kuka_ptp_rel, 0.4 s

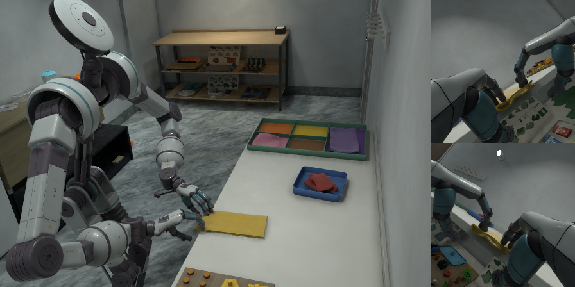R joints 32 58 -84 123 -74 -55 112, 429 -107 -5, 66 27 -70, 65 27 71, 58, tips 21 19 153, 30 97 155, 6 97 155. L joints 32 50 -81 120 -70 -44 105, 440 8 -5, 60 -38 -71, -60 38 -71, 58, tips 21 -19 153, 30 -97 155, 5 -97 155. Torso joints 529. Base. Camera 842 -1306 1024, -21 87 -45, 98 20 -7

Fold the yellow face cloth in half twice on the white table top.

R: PTP_REL {A1 0.03, A2 0.59, A3 0.29, A4 1.41, A5 0.93, A6 0.00, A7 -1.06}
R: GRIP(56.5)
R: SET_middle({middle_x 0.0, middle_y 1.6, middle_z -0.1})
L: PTP_REL {A1 0.60, A2 0.65, A3 -0.44, A4 1.53, A5 1.37, A6 -0.53, A7 -1.20}
L: GRIP(54.8)
L: SET_index({index_x -0.3, index_y 0.0, index_z -0.6})
L: SET_middle({middle_x 1.1, middle_y -1.0, middle_z 0.1})
